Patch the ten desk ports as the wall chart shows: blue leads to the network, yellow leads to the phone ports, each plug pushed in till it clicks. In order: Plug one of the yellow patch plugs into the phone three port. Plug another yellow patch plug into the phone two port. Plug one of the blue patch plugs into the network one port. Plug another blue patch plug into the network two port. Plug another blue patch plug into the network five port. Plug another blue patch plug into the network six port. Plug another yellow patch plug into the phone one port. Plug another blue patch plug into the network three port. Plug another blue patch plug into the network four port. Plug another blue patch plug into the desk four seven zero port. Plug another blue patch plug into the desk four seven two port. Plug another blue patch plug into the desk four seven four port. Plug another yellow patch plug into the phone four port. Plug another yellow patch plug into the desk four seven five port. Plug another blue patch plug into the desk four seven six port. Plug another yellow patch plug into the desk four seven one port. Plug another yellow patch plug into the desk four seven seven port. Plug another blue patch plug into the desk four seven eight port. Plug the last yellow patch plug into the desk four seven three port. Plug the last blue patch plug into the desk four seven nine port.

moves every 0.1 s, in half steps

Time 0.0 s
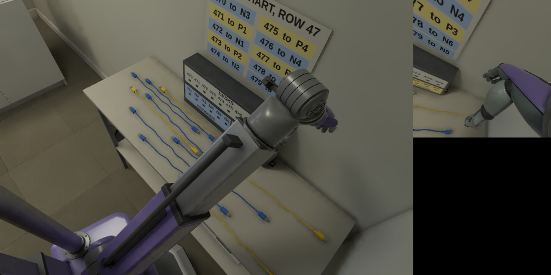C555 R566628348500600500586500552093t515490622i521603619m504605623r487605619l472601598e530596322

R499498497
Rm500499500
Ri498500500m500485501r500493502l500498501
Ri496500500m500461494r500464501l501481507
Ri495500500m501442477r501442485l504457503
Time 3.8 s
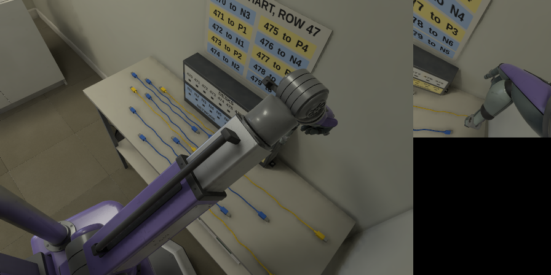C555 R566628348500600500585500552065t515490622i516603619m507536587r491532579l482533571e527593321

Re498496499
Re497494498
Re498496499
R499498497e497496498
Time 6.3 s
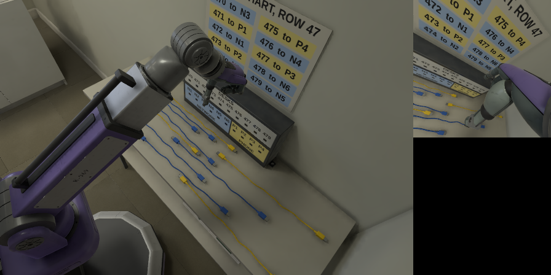C555 R516627380500600500585500552065t515490622i516603619m507536587r491532579l482533571e479592351

B472556500
B473554501
B475550501
B477546500
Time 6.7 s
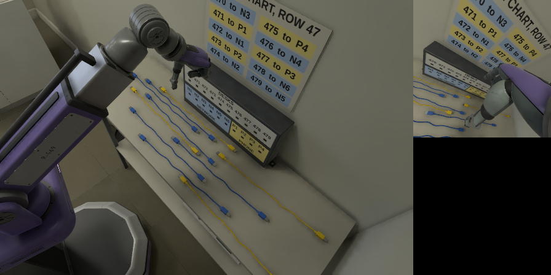C555 R494627394500600500585500552065t515490622i516603619m507536587r491532579l482533571e457592365

B480540500
B484533500
B487526500
B490519500
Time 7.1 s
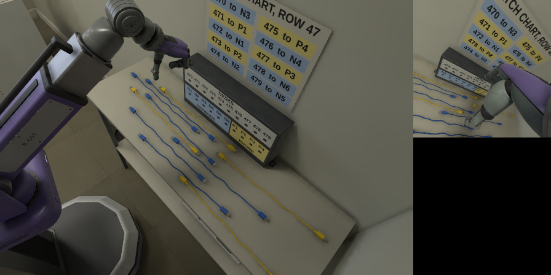C555 R482628402500600500585500552065t515490622i516603619m507536587r491532579l482533571e443592373

B495511500
hold
hold
hold
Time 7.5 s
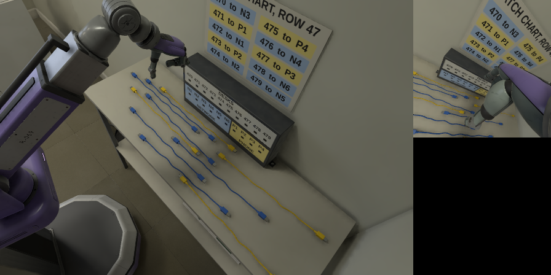C555 R480628403500600500585500552065t515490622i516603619m507536587r491532579l482533571e441592375

hold
hold
hold
R518524488505498503500t500501500i500499500
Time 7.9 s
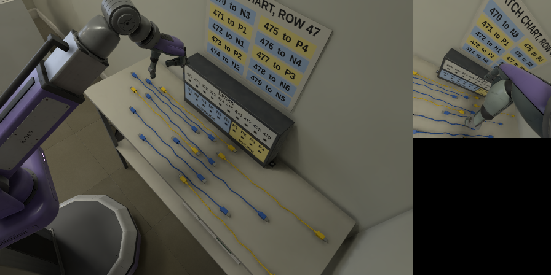C555 R480628403500600500585500552065t515490622i516603619m507536587r491532579l482533571e440592375

R539554478512494508500t500505500i499496501
R561582464518490512500t500508500i499493502
R571596456523490513500t500510500i499491503
R579604452524490514500t500511500
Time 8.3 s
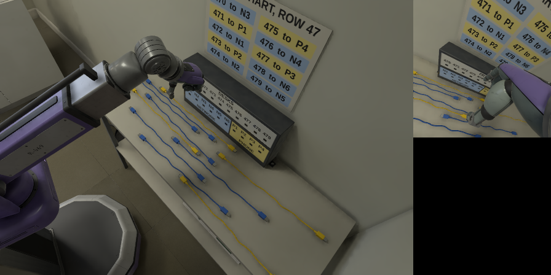C555 R491643397492599511582500557054t515498622i515596621m507536586r491532579l482532571e454605365

R581606451523490516500t500511500i500493502
R582606454522488515500t500511500i500492501
R580602457522488515500t500509500i500490501
R576602455520490516500t500507500i500490501
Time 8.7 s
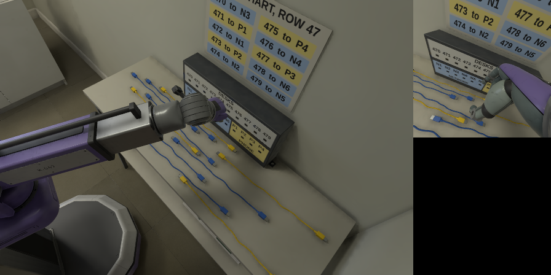C555 R510668388477593527576500565034t515512622i515584623m507536586r491532579l482532571e475626351

R576604452522490517500t500505500i500490501
R574606456520490516500t500504500i500489500
R574608458519490518500t500504500i500490500
R570604461518490517500t500506500i500494500
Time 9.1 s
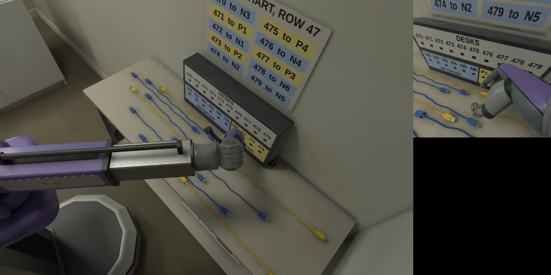C555 R525690380462584538571500571022t515517622i515572623m507536586r491532579l482532571e499648339

R564598463518490517500t500507500i500494500
R549576470513492513500t500507500
R535552478509494508500t500503500
R518524488505498503500t500504500
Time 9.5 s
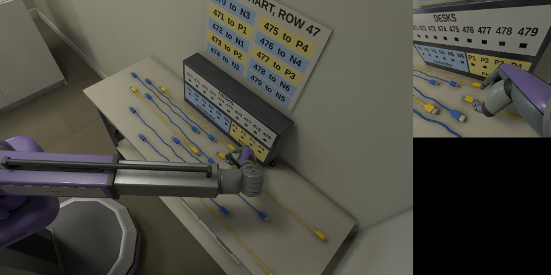C555 R534705374452577543566500575013t515524622i515567623m507536586r491532579l482532571e516666330

R505506496502500501500t500502499i500497500r500499499
Rt500507498i501492499m500499498r500499497l501499498
Rt500502500i500501500m500500501r500500499l501500500
Rm500500501l500500501
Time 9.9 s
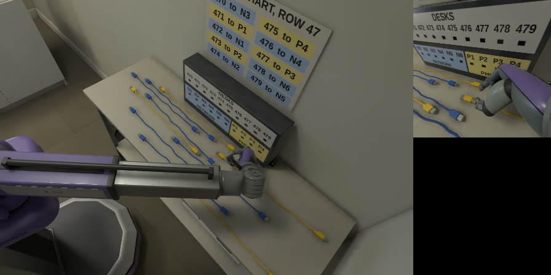C555 R535705374452577543567500575007t515528621i515564622m507536586r491531578l482532570e517668330

Rt500499501
R498496499
hold
hold
hold
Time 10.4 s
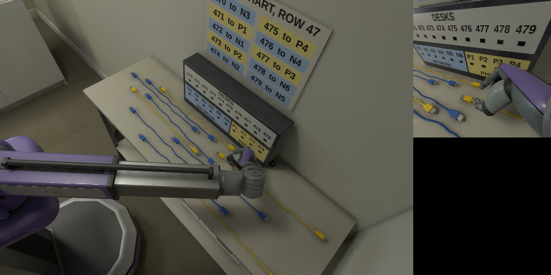C555 R535705374452577543567500575009t515528622i515567623m507536587r491532578l481532571e517667330

R486514510
R475530522500502500500
R469538527
R469538525500502500500t500503500i500498500
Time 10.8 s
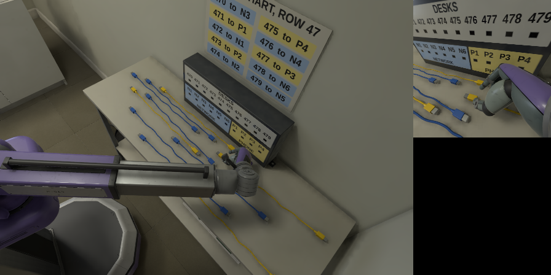C555 R531710378452577543567500574009t515528622i515567623m507536587r491532578l481532571e513672333

R477532516t500505499i500495499m500500499l501500499
R486528510t500502500i500498500m500501500l501500500
R493516503t500504499i500496500m500500499
R497504501t501507498i501493499m500499497r500499496l501500498
